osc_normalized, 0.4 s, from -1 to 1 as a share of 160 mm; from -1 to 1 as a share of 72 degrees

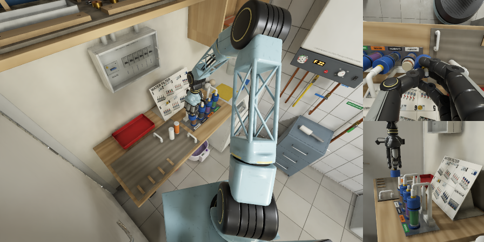R 717 -27 238, -1 1 -100, -57 82 1, 6, tips 0 -9 175, 30 -2 175, 0 20 179, -30 -4 174. Camera 15 189 1044, 61 -12 -78, -19 -98 0

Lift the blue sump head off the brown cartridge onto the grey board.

[-0.451, 0.281, -0.278, 0.017, 0.004, -0.002, 1.00, 0.000, 0.000, 0.000, 0.000, 0.000, 0.000, 0.000, 0.000, 0.000, 0.000, 0.000, 0.000]
